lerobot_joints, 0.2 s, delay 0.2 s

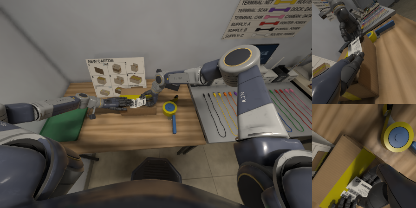R joints 0 94 -129 64 -47 40 -51, 520 116 915, -4 87 -50, 6 -50 -87, 32, tips 15 25 125, 21 70 126, 3 74 124, -12 70 122, -28 71 110. L joints 66 82 -131 75 -16 40 71, 458 283 841, 8 -18 -98, -41 89 -20, 30, tips 55 -104 74, 26 -143 97, 4 -154 101, -17 -145 98, -40 -123 85. Torso joints 631. Base. Head 3 56. Camera 104 6 1480, 56 3 -83, 6 -100 0
{"right_j1.pos": -0.1, "right_j2.pos": 93.9, "right_j3.pos": -128.8, "right_j4.pos": 63.9, "right_j5.pos": -47.0, "right_j6.pos": 39.9, "right_j7.pos": -51.2, "right_grip.pos": 34, "right_thumb_x.pos": 15.0, "right_thumb_y.pos": 24.7, "right_thumb_z.pos": 124.6, "right_index_x.pos": 20.5, "right_index_y.pos": 70.3, "right_index_z.pos": 125.8, "right_middle_x.pos": 2.9, "right_middle_y.pos": 73.7, "right_middle_z.pos": 123.7, "right_ring_x.pos": -12.3, "right_ring_y.pos": 69.6, "right_ring_z.pos": 121.5, "right_little_x.pos": -27.6, "right_little_y.pos": 71.5, "right_little_z.pos": 109.6, "left_j1.pos": 65.8, "left_j2.pos": 81.9, "left_j3.pos": -130.8, "left_j4.pos": 74.8, "left_j5.pos": -16.2, "left_j6.pos": 39.6, "left_j7.pos": 71.4, "left_grip.pos": 31, "left_thumb_x.pos": 55.3, "left_thumb_y.pos": -103.6, "left_thumb_z.pos": 74.2, "left_index_x.pos": 26.4, "left_index_y.pos": -143.0, "left_index_z.pos": 97.2, "left_middle_x.pos": 4.1, "left_middle_y.pos": -153.9, "left_middle_z.pos": 101.3, "left_ring_x.pos": -17.3, "left_ring_y.pos": -144.9, "left_ring_z.pos": 97.7, "left_little_x.pos": -39.8, "left_little_y.pos": -122.9, "left_little_z.pos": 84.9, "t1.pos": 631.3, "forward.pos": 0.0, "left.pos": 0.0, "turn_left.pos": 0.0, "pan.pos": 3.5, "tilt.pos": 56.1}

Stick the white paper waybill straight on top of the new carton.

{"right_j1.pos": 3.1, "right_j2.pos": 94.3, "right_j3.pos": -128.7, "right_j4.pos": 66.0, "right_j5.pos": -47.3, "right_j6.pos": 39.9, "right_j7.pos": -52.7, "right_grip.pos": 33, "right_thumb_x.pos": 15.0, "right_thumb_y.pos": 24.8, "right_thumb_z.pos": 124.1, "right_index_x.pos": 21.4, "right_index_y.pos": 68.5, "right_index_z.pos": 125.2, "right_middle_x.pos": 2.9, "right_middle_y.pos": 74.2, "right_middle_z.pos": 125.6, "right_ring_x.pos": -12.2, "right_ring_y.pos": 70.0, "right_ring_z.pos": 121.5, "right_little_x.pos": -28.2, "right_little_y.pos": 71.6, "right_little_z.pos": 109.3, "left_j1.pos": 65.1, "left_j2.pos": 82.5, "left_j3.pos": -131.6, "left_j4.pos": 75.1, "left_j5.pos": -16.6, "left_j6.pos": 38.8, "left_j7.pos": 72.2, "left_grip.pos": 16, "left_thumb_x.pos": 54.8, "left_thumb_y.pos": -103.9, "left_thumb_z.pos": 74.2, "left_index_x.pos": 27.0, "left_index_y.pos": -143.0, "left_index_z.pos": 97.4, "left_middle_x.pos": 5.2, "left_middle_y.pos": -144.0, "left_middle_z.pos": 111.2, "left_ring_x.pos": -17.2, "left_ring_y.pos": -144.9, "left_ring_z.pos": 97.8, "left_little_x.pos": -40.0, "left_little_y.pos": -122.4, "left_little_z.pos": 85.2, "t1.pos": 630.9, "forward.pos": 0.0, "left.pos": 0.0, "turn_left.pos": 0.0, "pan.pos": 3.5, "tilt.pos": 56.0}
